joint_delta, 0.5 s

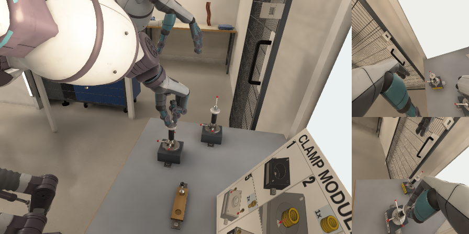R joints -7 133 43 121 80 -42 56, 713 -156 153, 0 0 -100, 94 34 0, 0, tips 20 44 153, 25 71 155, 9 55 79. L joints 120 21 -48 100 52 -115 56, 774 14 335, 0 0 -100, -100 0 0, 119, tips 21 14 152, 30 -130 154, 6 -130 154. Torso joints 285. Base. Camera 582 -694 496, 22 83 -52, 97 -24 3

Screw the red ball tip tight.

R504510499504485477559500t506519494i502483494m500499501 B500500500
